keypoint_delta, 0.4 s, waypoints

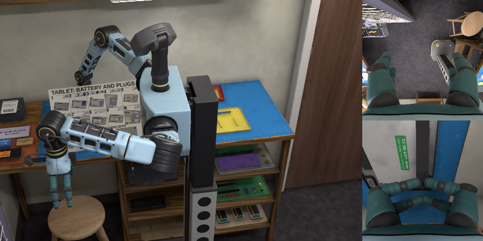R -478 1342 1920, -5 100 -1, 19 0 -98, 5, tips 19 -11 108, 19 10 108, -19 5 107, -19 -6 107. L -336 938 959, 0 100 0, -16 0 99, 112, tips 19 66 131, 19 -66 131, -19 -66 131, -19 66 131. Base. Camera 2227, 0 59 81, 100 -1 0

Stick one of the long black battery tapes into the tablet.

R496508500501501494499501504t500504497i500493495m500495496r500505496 L500500500 B500500500
